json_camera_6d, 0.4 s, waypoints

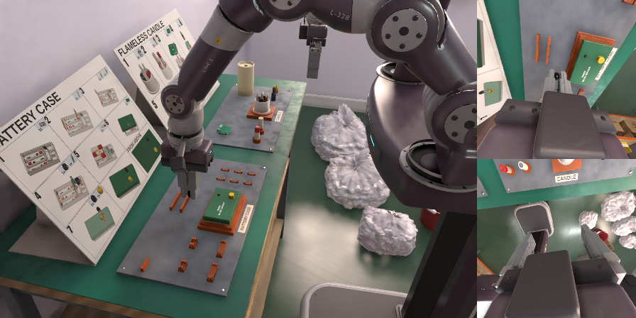R 207 -257 1095, 0 82 57, 18 -57 81, 94. L -104 68 845, -2 82 58, 97 15 -19, 11. Camera 1418, 0 -82 -58
{"right": {"position": [0.207, -0.257, 1.095], "rotation": [-0.984, -0.104, 0.145, 0.178, -0.565, 0.806], "gripper": 0.094}, "left": {"position": [-0.104, 0.068, 0.845], "rotation": [0.242, -0.555, 0.796, 0.970, 0.151, -0.189], "gripper": 0.011}}

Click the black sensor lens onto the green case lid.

{"right": {"position": [0.207, -0.257, 1.095], "rotation": [-0.984, -0.105, 0.145, 0.179, -0.564, 0.806], "gripper": 0.094}, "left": {"position": [-0.051, 0.054, 0.868], "rotation": [0.243, -0.557, 0.794, 0.970, 0.146, -0.194], "gripper": 0.000}}
